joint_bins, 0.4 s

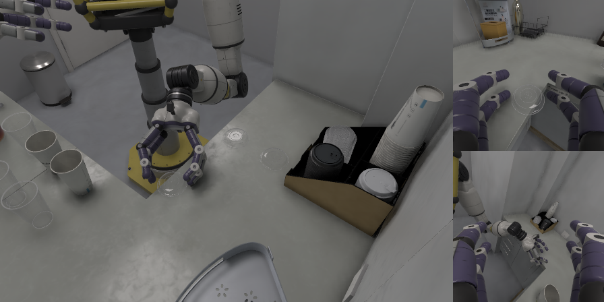R joints 56 44 -24 119 116 -67 45, 567 -116 425, 4 96 -27, 92 7 37, 202, tips 29 -117 235, 29 116 235, -29 116 235, -29 -116 235. L joints 19 8 -26 119 -4 -68 110, 832 138 48, 91 -18 -38, -20 -98 -1, 95, tips 29 60 235, 29 -60 234, -29 -61 234, -29 61 234. Torso joints 620. Camera 1418 259 813, -65 6 -76, 11 99 -2

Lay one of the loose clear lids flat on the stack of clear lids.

128 128 128 128 128 128 128 255 128 128 128 128 128 128 128 128 128 128 128 128 129 129 121 127 117 128 122 121 128 128 128 128 128 128 128 128 128 128 128 128 128
